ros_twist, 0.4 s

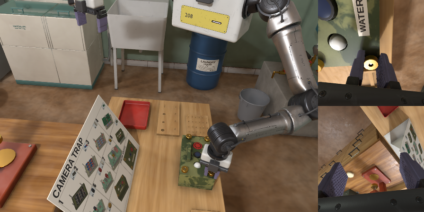R 409 -299 472, 0 0 -100, 0 100 0, 94. L 458 271 92, 0 0 -100, -19 98 0, 24. Base. Camera 1013 372 803, -67 -40 -63, -55 84 4

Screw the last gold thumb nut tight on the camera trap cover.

right_twist: {linear: {x: 0.000, y: 0.000, z: 0.000}, angular: {x: 0.00, y: 0.00, z: 0.00}}
right_gripper: {position: 0.094}
left_twist: {linear: {x: 0.000, y: 0.002, z: 0.000}, angular: {x: 0.00, y: 0.00, z: -2.25}}
left_gripper: {position: 0.016}
cmd_vel: {linear: {x: 0.000, y: 0.000}, angular: {z: 0.000}}
